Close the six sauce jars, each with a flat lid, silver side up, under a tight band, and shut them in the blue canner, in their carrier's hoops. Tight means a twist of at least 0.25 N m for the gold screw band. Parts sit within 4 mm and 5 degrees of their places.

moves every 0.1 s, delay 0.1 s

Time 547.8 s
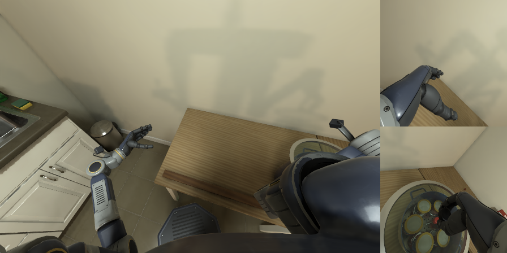C552 R643620298499600500599501517016t516531623i525563624m505561624r490543556l478542551e573628271 L452626339596507525526500403096t516512622i521394624m504394625r488393621l472395602e447633233

R518507481500503499500
R509513490
R503513497
R499509499
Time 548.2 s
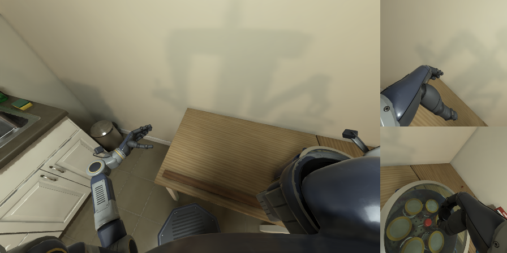C552 R650625292499600500599501514016t516531623i525563624m505561624r490543556l478542551e574628269 L452627339596507525526500403096t516512622i521394624m504394625r488393621l472395602e447633233

R498503499
R499500499
hold
hold
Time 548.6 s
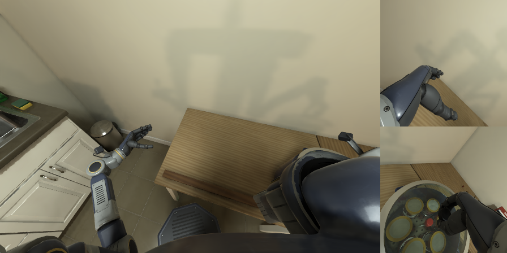C552 R650628292500600500599500514016t516531623i525563624m505561624r490543556l478542551e571629268 L452627339596507525526500403096t516512622i521394624m504394625r488393621l472395602e447633233

R499497499
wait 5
R498496498
R497496498
hold
hold
